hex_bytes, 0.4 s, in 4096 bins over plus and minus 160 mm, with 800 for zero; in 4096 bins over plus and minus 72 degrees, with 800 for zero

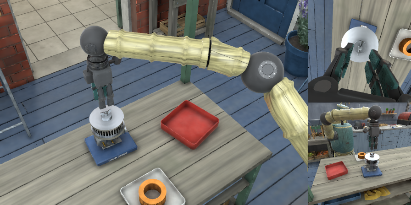R -170 763 778, -1 100 0, 48 0 -88, 38. Base. Camera 1808, 0 71 70, 100 0 0

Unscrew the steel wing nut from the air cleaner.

818807A14800800800C54800800800
